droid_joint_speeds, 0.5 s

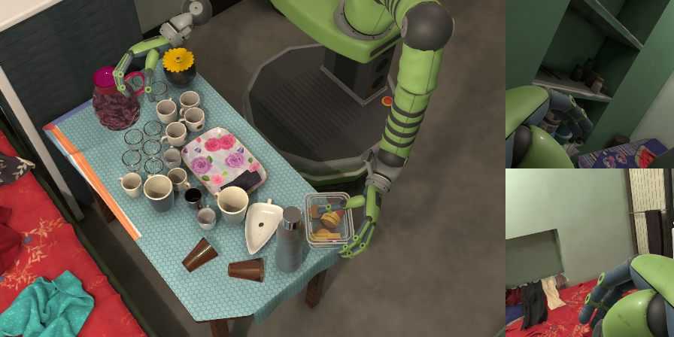R joints -13 50 22 100 49 -56 -11, 766 79 970, 60 44 -67, 75 -61 27, 45, tips 15 11 146, 23 71 143, 6 71 144. L joints 39 42 -16 117 -29 -70 66, 583 605 793, 87 -24 -44, -36 -91 -20, 118, tips 15 27 141, 23 -108 144, 6 -109 144. Torso joints 405. Camera 1122 995 2116, -32 -42 -85, -78 63 -2

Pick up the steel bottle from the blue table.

[-0.03, 0.02, 0.01, -0.05, 0.05, -0.07, 0.04, 0.62, 0.000, 0.000, 0.000, 0.000, 0.000, 0.000, 0.000, 0.000, 0.000, 0.00, 0.05, 0.02, -0.11, -0.05, 0.07, 0.05, 0.00, 0.000, 0.000, 0.000, 0.000, 0.000, 0.000, 0.000, 0.000, 0.000, 0.000]
